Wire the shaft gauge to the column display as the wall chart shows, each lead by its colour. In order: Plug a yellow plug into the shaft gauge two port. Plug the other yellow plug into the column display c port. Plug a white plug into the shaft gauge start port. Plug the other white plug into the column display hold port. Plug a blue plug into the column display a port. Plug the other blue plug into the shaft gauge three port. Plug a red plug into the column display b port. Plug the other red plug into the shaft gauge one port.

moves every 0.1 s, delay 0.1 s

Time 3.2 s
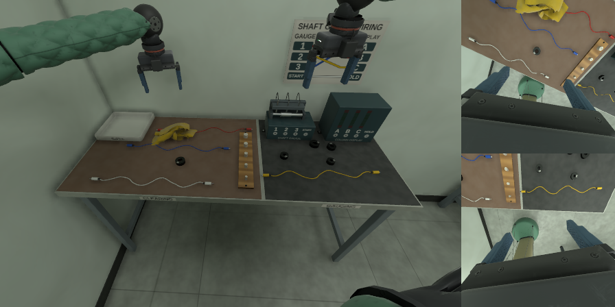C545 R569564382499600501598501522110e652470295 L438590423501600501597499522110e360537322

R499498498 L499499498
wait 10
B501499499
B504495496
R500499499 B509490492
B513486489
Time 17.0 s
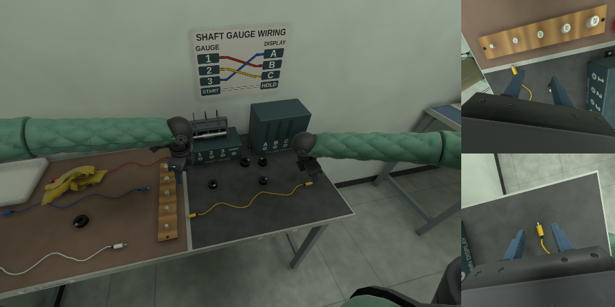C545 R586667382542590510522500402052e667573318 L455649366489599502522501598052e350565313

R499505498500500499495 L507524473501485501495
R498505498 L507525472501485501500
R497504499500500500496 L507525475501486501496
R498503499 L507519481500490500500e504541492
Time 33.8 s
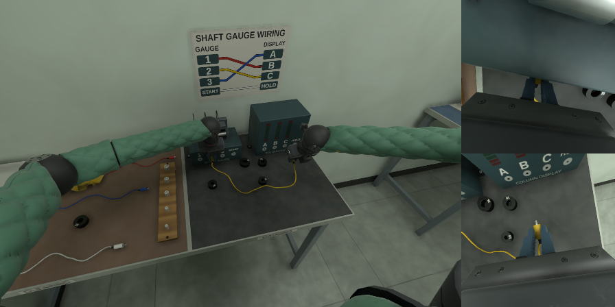C545 R567655395490590542598501522012e673566310 L477675412498599513598499522012e382599326

L498497502
L498497501502500500516
L498497500
hold
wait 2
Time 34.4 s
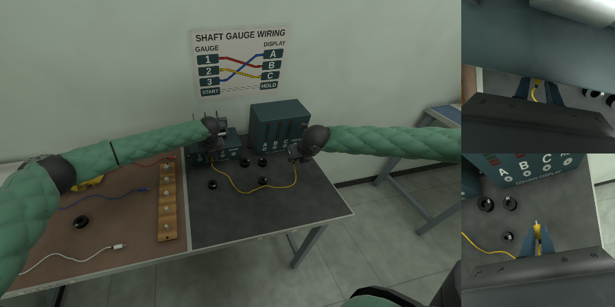C545 R567656395490590542598501522012e673566310 L477674412498599514598498522028e381599326

hold
hold
R500500502 L500494498
R502502506 L500489498
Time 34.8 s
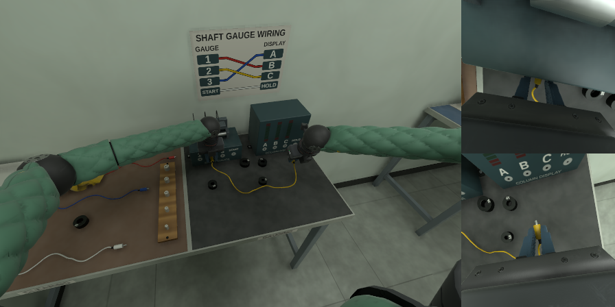C545 R567655395490590542598501522012e673566310 L477674412498599515598498522028e381599326

R502504510 L500485497
R503506515 L500482496500500500505
R504508517 L501480494
R505510519e490504514 L502479492500500500503e502491505
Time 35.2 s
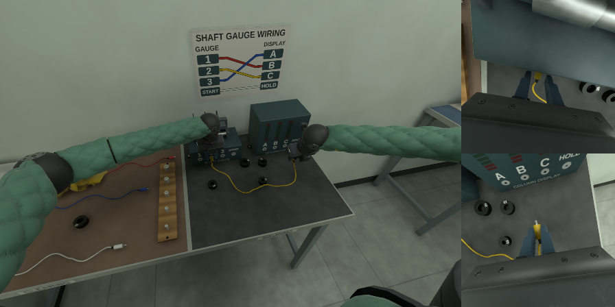C545 R568658400490590542598501522012e672567312 L477669411498599515598498522028e380597326

R506511520 L502479489
R506511520 L503480485
R505512518 L504484481
R504512519 L506484479500500500503
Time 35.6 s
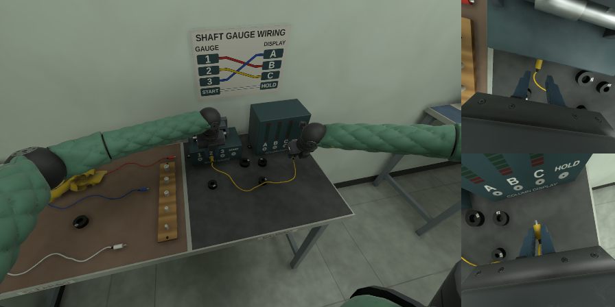C545 R571663409490590542598501522012e669568315 L479661407498599515598498522031e377593326

R505511519 L507485478
R504510519 L507486477
R502508518 L507488477e502497502
R501507517 L507489476
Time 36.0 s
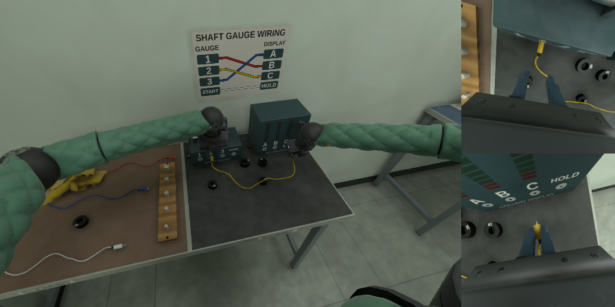C545 R573669417490590542598501522012e666570319 L482655398498599515598499522034e375592325

R500506516 L506489475
R499505514 L506491475
R499503511 L507493477500500500504
R498501508 L507495479
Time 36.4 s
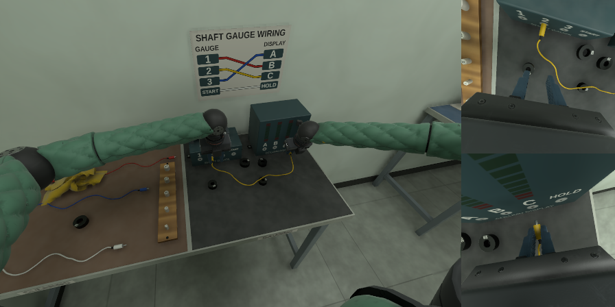C545 R574673425490590542598501522012e662572323 L485651388498599515598498522034e373591324

R498500506 L505496484
R499500504 L503497489499500500497
R499499501 L501498494
hold
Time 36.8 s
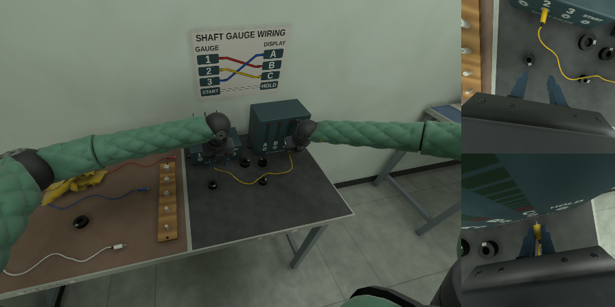C545 R573674429490590542598501522012e661573325 L487650381498599515598499522038e373592324

hold
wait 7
R498497500
R496495502
R496495503
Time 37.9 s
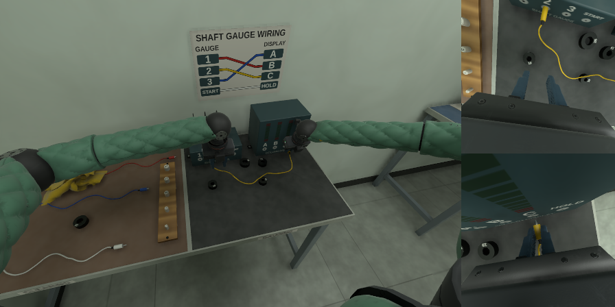C545 R573674429490590542598501522012e660573325 L488650381498599514598499522035e373592324

R497496502
hold
hold
hold
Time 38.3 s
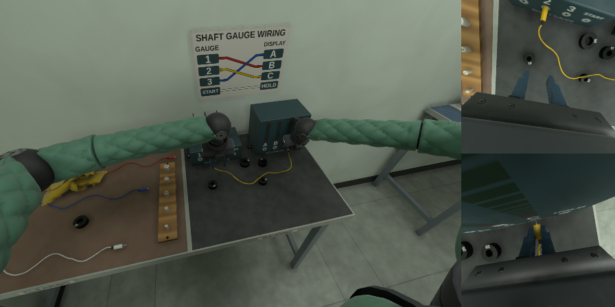C545 R572673430490590542598501522012e660573326 L488650381498599514598499522035e373592324

hold
hold
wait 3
R499498500
R498498501
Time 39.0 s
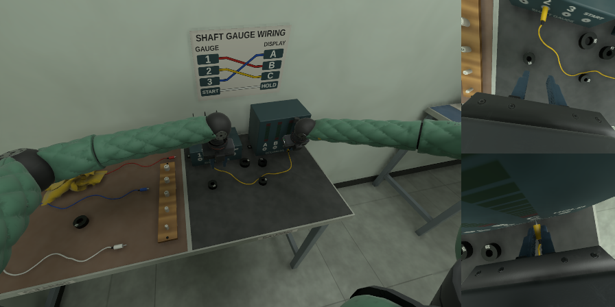C545 R572673430490590542598501522012e660573326 L488650381498599514598499522035e373592324

R498498502
R497498502
R497498503
R497498504e491501510
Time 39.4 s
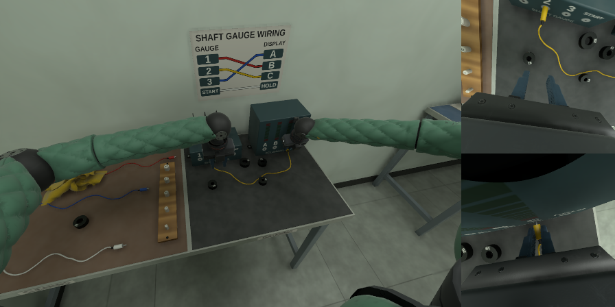C545 R572673431490590542598501522012e659574327 L488650381498599514598499522035e373592324

R497498504
R497498505
R497498506
R497498506
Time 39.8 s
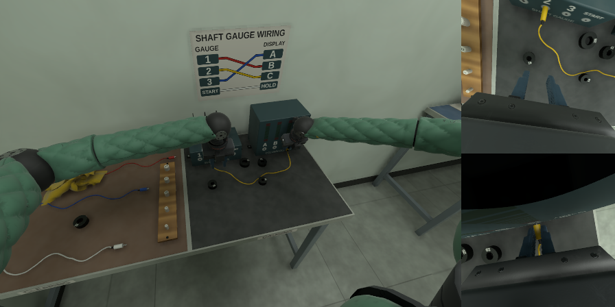C545 R571673433490590542598500522012e658573329 L488650381498599514598499522035e373592324

hold
hold
hold
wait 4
R498498502
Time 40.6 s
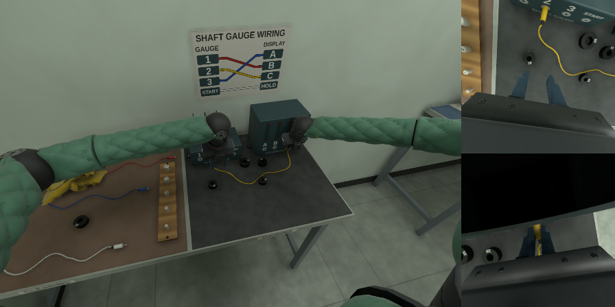C545 R571673433490590541598500522012e657573330 L487650381498599514598499522035e373592324

R498498500501499500516
hold
R499498499501500501500
hold
hold
